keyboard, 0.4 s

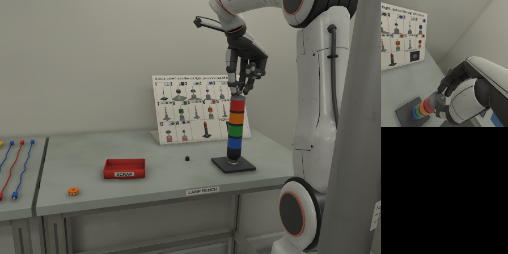R 167 183 1105, -1 100 1, 66 0 75, 30, tips 21 41 177, 34 92 178, 9 92 178, -14 57 93, -31 56 84. Camera 461, 1 28 96, 100 -4 0

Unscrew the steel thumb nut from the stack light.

> w1 e34 x2 middle 0 -2 0
